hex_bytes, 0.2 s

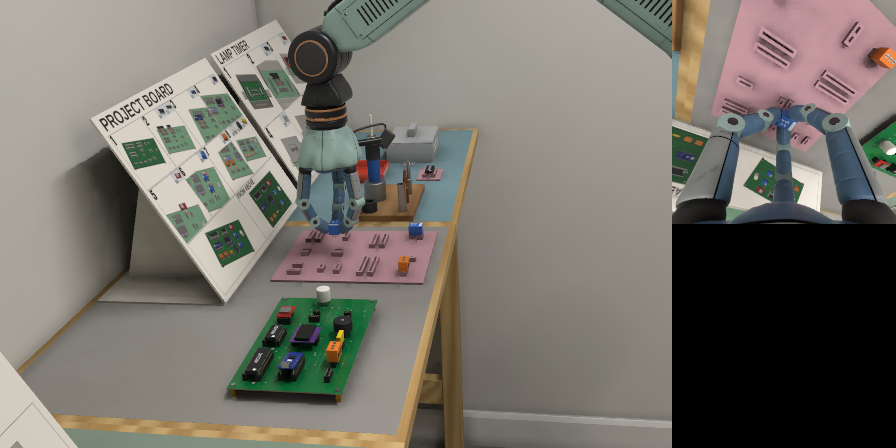R -36 449 1188, 0 100 0, -21 0 -98, 13, tips 0 -12 146, 13 7 146, -14 7 146. Camera 1354, -3 36 93, 100 8 0

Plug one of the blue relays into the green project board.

7FD7FC8028067F77FBFFD800800800800800800800800800
